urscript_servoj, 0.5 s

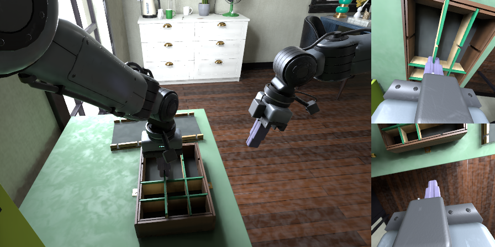R joints -8 22 -65 102 -18 -64 -6, 125 29 148, 0 26 -97, 100 0 0, 0. L joints -38 25 -16 98 -15 -54 40, 125 265 71, 0 0 -100, 0 -100 0, 4. Torso joints 694. Camera -300 254 518, 82 -9 -57, -11 -99 0
servoj([-0.1370, 0.3868, -1.1301, 1.7773, -0.3171, -1.1117, -0.1018]) # right
rq_move(255) # right
servoj([-0.6597, 0.4335, -0.2759, 1.7174, -0.2582, -0.9390, 0.7001]) # left
rq_move(243) # left
set_torso([0.694])

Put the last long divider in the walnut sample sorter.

servoj([-0.6408, 0.4276, -0.2892, 1.6781, -0.2442, -0.9194, 0.6890]) # left
rq_move(254) # left
